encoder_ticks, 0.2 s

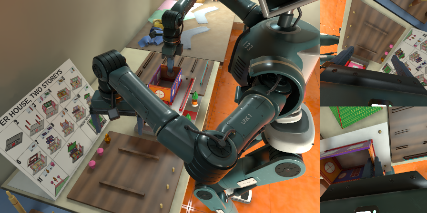R joints 117 21 -109 106 -67 76 -102, 396 -39 179, -1 0 -100, 0 -100 0, 7. L joints 102 71 -84 98 -83 107 -49, 429 394 234, 0 0 -100, 98 21 0, 110. Torso joints 301. Base. Camera 170 835 749, 23 -72 -65, -95 -30 0
3376,2284,809,3249,1281,2912,888,7,3205,2850,1098,3163,1100,3264,1490,110,301,0,0,2048

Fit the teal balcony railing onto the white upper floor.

3381,2287,815,3247,1287,2920,884,30,3205,2850,1098,3164,1100,3264,1490,110,301,0,0,2048
